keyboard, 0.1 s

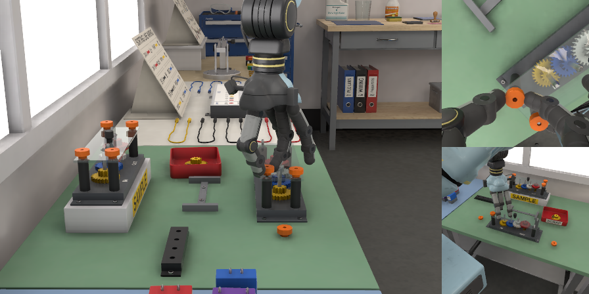R 85 353 1148, 0 100 0, 70 0 72, 22, tips 0 -24 176, 30 94 176, 0 21 178, -30 94 176. Base. Camera 462, 0 27 96, 100 1 0

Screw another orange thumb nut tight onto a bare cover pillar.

> e9 x15
